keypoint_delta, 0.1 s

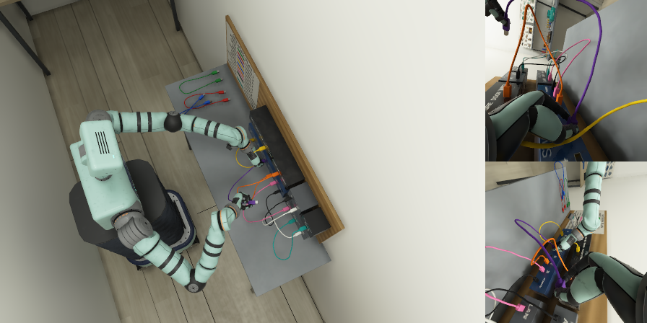R 60 1464 367, 71 71 3, -4 0 100, 3, tips 13 29 104, 13 51 105, 5 38 53. L 118 1607 600, 49 85 18, -40 4 92, 2, tips 15 -30 104, 13 -51 106, 5 -38 53. Base. Camera 2576, 2 94 35, 100 -2 0

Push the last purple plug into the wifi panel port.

R500500500501500505501500496t501512497i502489496m500500500 L502501501501500496498500504t503468483i506533481m500500500 B500500500
